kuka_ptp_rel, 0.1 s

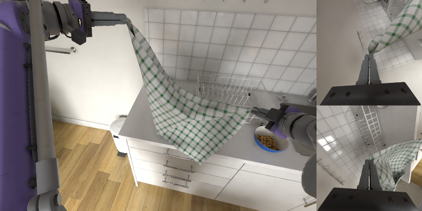R joints 21 -21 87 47 44 -113, 472 -230 327, 82 21 -53, -57 42 -71, 2. L joints 33 1 60 83 71 -12, 517 241 577, 78 -61 -16, 0 25 -97, 2. Torso joints 332. Camera 37 18 707, 71 16 -69, 22 -98 0

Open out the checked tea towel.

R: PTP_REL {A1 1.03, A2 1.52, A3 -1.11, A4 0.93, A5 1.59, A6 -3.12}
R: GRIP(0.3)
L: PTP_REL {A1 0.52, A2 0.20, A3 0.53, A4 -0.49, A5 0.15, A6 1.44}
L: GRIP(0.0)
